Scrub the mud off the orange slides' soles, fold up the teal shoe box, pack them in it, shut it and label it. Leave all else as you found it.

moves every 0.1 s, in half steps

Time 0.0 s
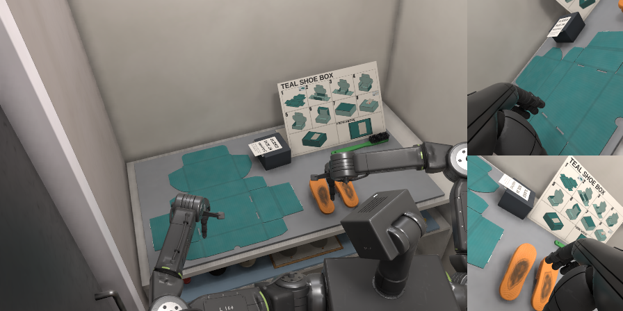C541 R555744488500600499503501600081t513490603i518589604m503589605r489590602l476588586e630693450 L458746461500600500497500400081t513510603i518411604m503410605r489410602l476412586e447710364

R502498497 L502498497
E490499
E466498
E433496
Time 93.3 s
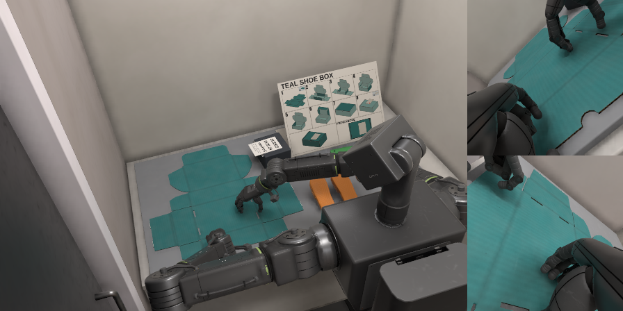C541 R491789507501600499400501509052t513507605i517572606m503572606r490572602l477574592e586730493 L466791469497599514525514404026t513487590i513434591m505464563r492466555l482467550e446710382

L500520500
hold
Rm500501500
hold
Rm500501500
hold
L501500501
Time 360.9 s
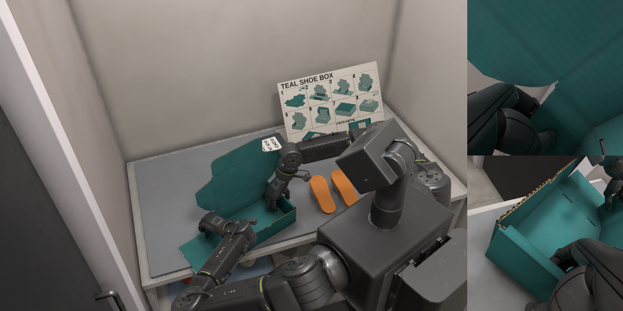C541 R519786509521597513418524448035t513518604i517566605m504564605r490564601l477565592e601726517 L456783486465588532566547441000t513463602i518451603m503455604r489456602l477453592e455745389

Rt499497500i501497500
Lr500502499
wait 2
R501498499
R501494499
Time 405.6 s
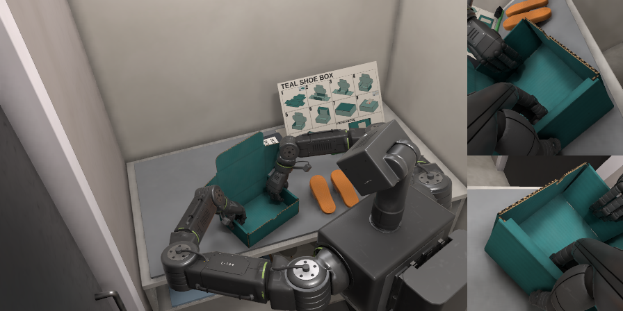C541 R520787518518597518428525435004t514531604i520547604m503547602r489545602l477547591e599727517 L478782485488599492422485439017t513472604i518443605m504441605r490443602l477446592e450719406

L494504497487498515500
L494506497487498518500
L493508495485500519500
L492508494484500521500
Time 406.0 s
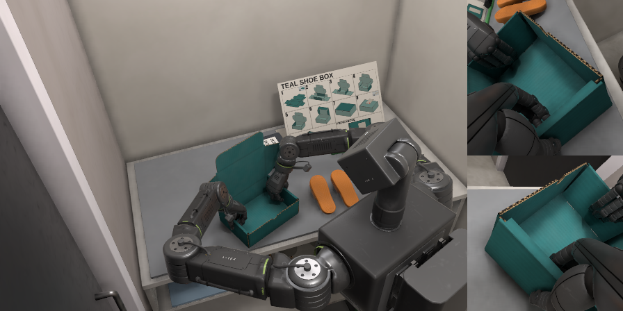C541 R520787518518597518428525435004t514531604i520548605m503547602r489545602l477547591e599726517 L478782485480597486423476440018t513472604i518442605m504441604r490443601l477446592e451716409

L488510492482500522500
L488512492482498519500
L486512491484498518500
hold
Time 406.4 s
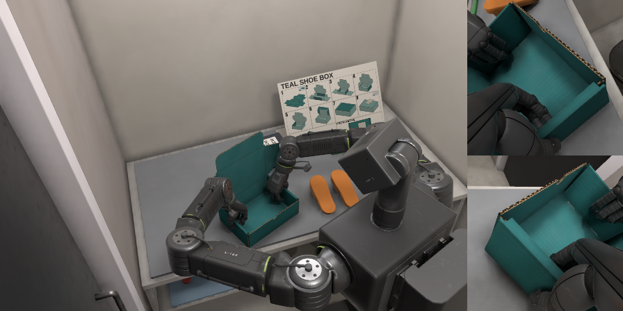C541 R520787518518597518428525435004t514531604i520548605m503547603r489545602l477547591e599727517 L477782484473594480426466442016t513470604i518442605m504440604r490443601l477446592e452715412

hold
Lt502475486r500502500
Li499515495m500509498l500501500
Lr500502500
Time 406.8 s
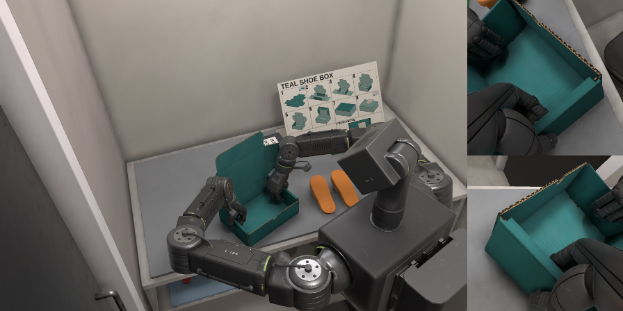C541 R520787518518597518428525435004t514531604i520548605m503547602r489545602l477547591e599727517 L476782484470593477427462443006t513464602i518446604m504445603r490445601l477447592e453714414

hold
Lr500502500
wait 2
L497510497501500499500t502477487m500510497r500503499
L499512499505500493500
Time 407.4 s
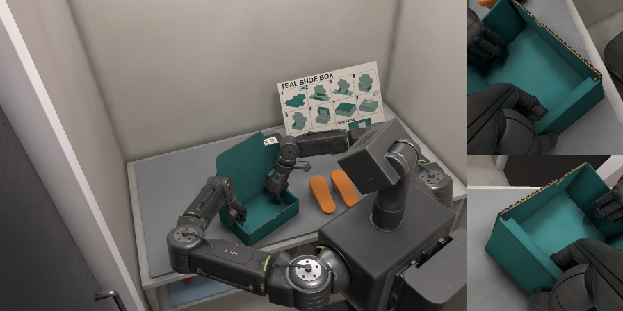C541 R520787518518597518428525435004t514531604i520548605m503547602r489545602l477547591e599727517 L476783484470593478427463443006t513465602i519447604m504446604r490446601l477447592e453714413

L499514499508500488500
L499516499511500485500
L500516500511500485500
L500516500508500488500
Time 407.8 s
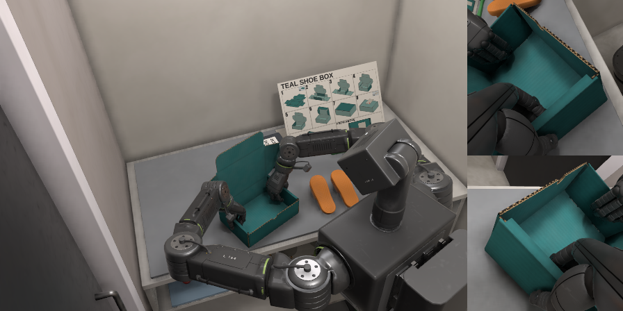C541 R520787518518597518428525435004t514531604i520548605m503547602r489545602l477547591e599727517 L476783484478596484424473441005t513466602i518449604m504448603r490448601l477447592e452716410

L500516500506500492500i499511496m500506498
hold
hold
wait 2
Lt501486494i499505498m500503499
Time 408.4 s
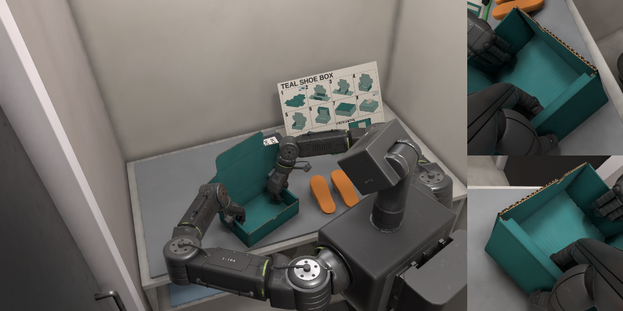C541 R520787518518597518428525435004t514531604i520548605m503547602r489545602l477547591e599727517 L477784484481597487424476440005t513466603i518449603m504449603r490448600l477447592e451718409

L500512500t500499500i500500501m500500501
L500510500t500501500i500499500m500499500r500499500l500499500
L500504500t500501500i500498500m500498500r500498500l500498500
L501496499t500501500i500498500m500497500r500497500l500497500
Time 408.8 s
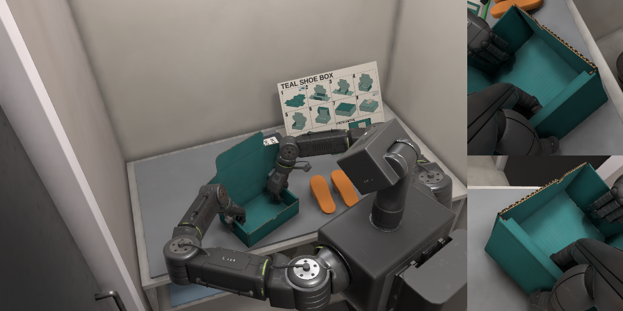C541 R520787518518597518428525435004t514531604i520548605m503547602r489545602l477547591e599727517 L477785484481597486423476440009t512469603i518447604m504447603r490447600l477446592e451718409

L501490499t500502499i500497500m500497500r500496500l500496500
L500480500500500497500t500514500i500489501m500491501r500490501l500490500
L500470500503500494500t500516501i500487501m500489501r500489501l500489500
L500454500507500490500i500491501m500492501r500492501l500491500
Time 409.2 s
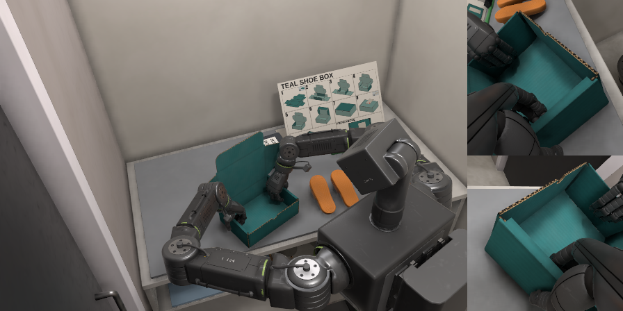C541 R520787518518597518428525435004t514531604i520548605m503547602r489545602l477547591e599726517 L477781484482598487423478440033t512482604i518436605m504437604r490436601l477435592e451717408

L499440499509500486500t500507501m499496501e490480474
L497434497512500483500i499500500
L495434494513500482500
L492440486515494484500
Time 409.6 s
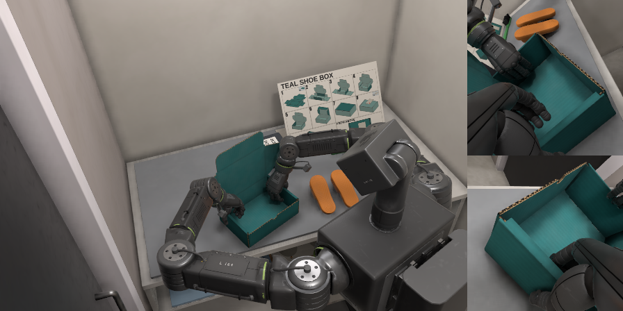C541 R520787518518597518428525435004t514531604i520548605m503547602r489545602l477547591e599727517 L476770483491599494422489439039t512487604i517434605m503435605r490434602l477433592e449714403

L490446474515486484500
L483452458516474482500
L480458445516466482500
L480464443515466484500
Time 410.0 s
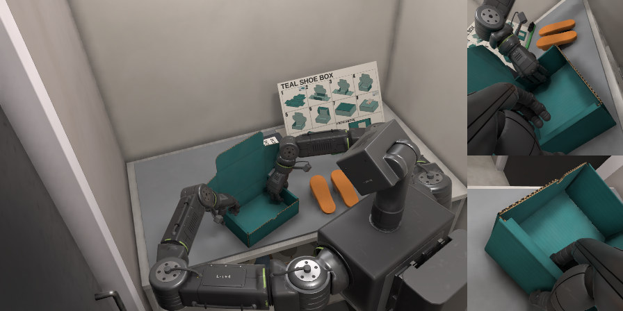C541 R520787518518597518428525435004t514531604i520548605m503547602r489545602l477547591e599727517 L474762477501600503431503427039t512487604i517434605m503435605r490434602l477432592e446713390

L481470450510470488500
L487480468506482492500
L494490484
L499498496500496497500
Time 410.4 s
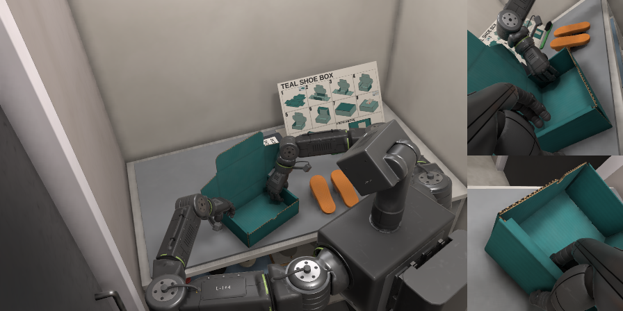C541 R520787518518597518428525435004t514531604i520548605m503547602r489545602l477547591e599727517 L472759471505600508439509421039t512487604i517434605m503435605r490434602l477432592e446713378

hold
L501500501
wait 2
Rt501518493i498491497m500498500r501498499
R504514502t500499500i500499500m500499500r500499500
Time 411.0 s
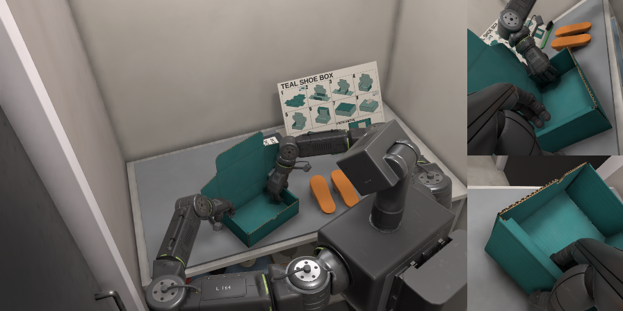C541 R520787518518597518428525435004t514531604i520548605m503547603r489545602l477547591e599727517 L472759471505600507440509420039t512487604i517434605m503435605r490434602l477432592e446713378

R504510502i500501500m500501500r500501500l500501500
R506504503t500499500i500502500m500502500r500502500l500502500
R507494502t500499500i500502500m500503500r500503500l500503500
R506488500t500498500i500502500m500503500r500503500l500504500
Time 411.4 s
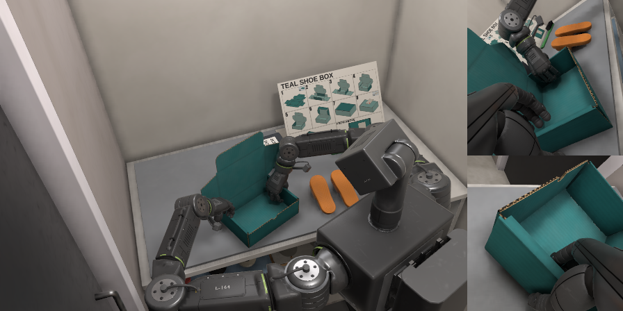C541 R520787519519597518428526435009t515528604i520551605m503549603r489548602l477549591e599727517 L472759471505600507440509420039t512487604i517434605m503435605r490434602l477432592e446713378

R504480499500502500500t499490500i500509500m500511501r499513500l500508501
R503472497499504501500t498484500i498516500m500515502r500516500l498515501
R504462496498506504500t499483500i498518500m500516502r500518500l500517501
R509452495501508507500t499483500i498517500m500518501r501518500l500519499
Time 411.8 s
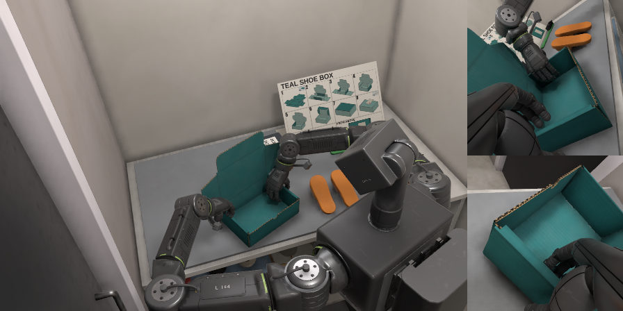C541 R520783518518597517427525437039t513514605i519566605m503564605r489564602l476565593e601725517 L472759471505600507440509420039t512487604i517434605m503435605r490434602l477432592e446713378

R513438493501512510500t500484500i499515500m500519501r501517500l500516497e534470507
R516426491501516513500m500512500l501510497
R517420489501518516500t500494500m500505500l501505498
R517426489501518516500r500502500l500503499
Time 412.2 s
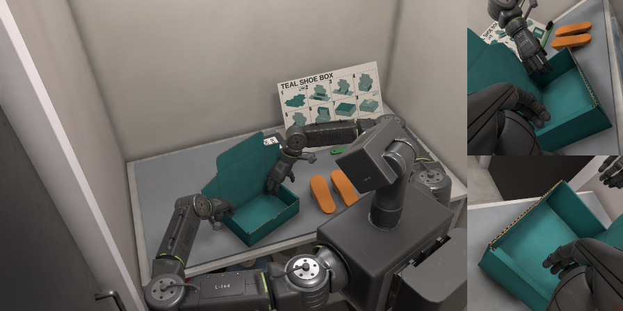C541 R522772517513598517420521443070t513498605i518581605m503581605r490580602l477580590e608720519 L472759471505600507440509420039t512487604i517434605m503435605r490434602l477432592e446712378

R513448493
R507472496
hold
hold
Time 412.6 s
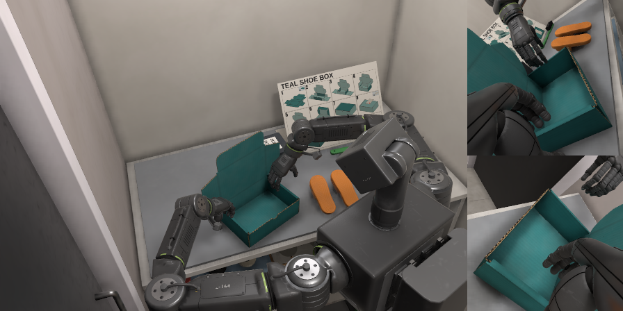C541 R523766516509598517417517447071t513498605i518581605m503581605r490581602l476582589e612718519 L472759472505600507440509420039t512487604i517434605m503435605r490434602l477432592e446712378

hold
hold
R518498499501506504500
R538496500501510510500
R561494501502516514500
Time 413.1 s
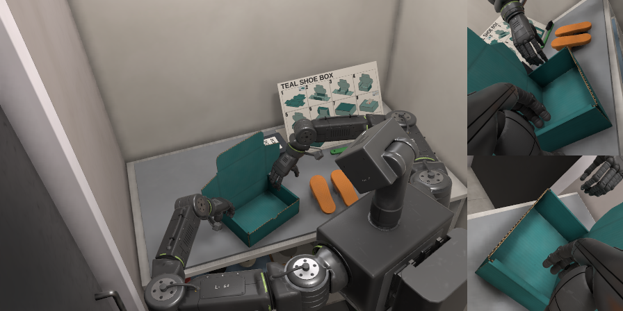C541 R525766517508598517415516450071t513498605i518581605m503581605r490581602l476582589e615718519 L472759471505600507440509420039t512487604i517434605m503435605r490434602l477432592e446712378

R576492500502520517500
R582492500502522517500
R581494499499520517500
R578500499501518516500
